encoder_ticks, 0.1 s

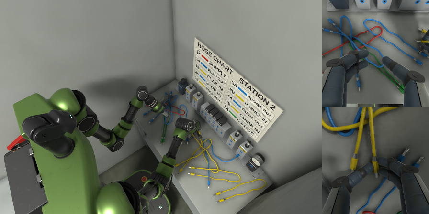R joints -30 20 87 -21 -72 -147, 584 30 24, 0 -1 -100, -100 3 0, 7, tips 0 -12 145, 12 12 146, -12 12 146. L joints 12 2 127 47 -108 86, 514 224 142, 47 0 -88, -8 -100 -4, 25, tips 0 21 145, 12 -21 147, -12 -21 147. Torso joints 607. Base. Camera 212 -380 1277, 22 48 -85, 83 -54 -10
1701,2272,3034,1804,1226,371,7,0,-12,145,12,12,146,-12,12,146,2188,2071,3496,2580,816,3030,25,0,21,145,12,-21,147,-12,-21,147,607,0,0,2048

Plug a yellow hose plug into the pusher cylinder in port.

1701,2274,3045,1805,1214,366,0,0,-1,140,12,3,143,-12,3,143,2188,2071,3496,2580,816,3030,25,0,22,145,12,-21,147,-12,-21,147,607,0,0,2048
